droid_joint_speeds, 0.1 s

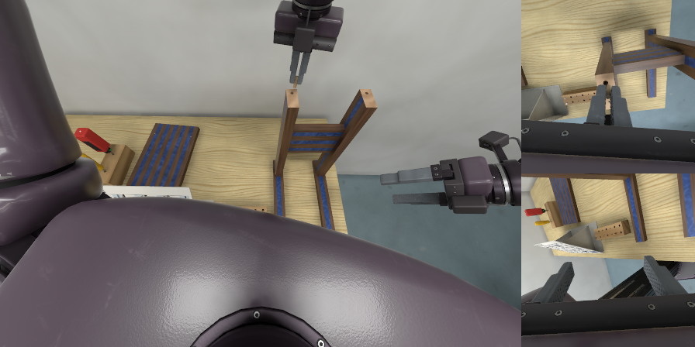R joints 94 104 -80 136 -68 46 -43, 306 -226 383, 0 71 -70, 0 -70 -71, 90. L joints 141 6 -124 85 -69 52 -17, 495 27 464, 0 0 -100, 0 -100 0, 6. Torso joints 759. Base. Camera 114 13 728, 42 11 -90, 25 -97 0

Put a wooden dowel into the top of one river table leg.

[0.00, 0.00, 0.00, 0.00, 0.00, 0.00, 0.01, 0.18, -0.03, 0.09, 0.02, 0.12, 0.02, -0.09, 0.05, 1.00, 0.000, 0.000, 0.000, 0.00]
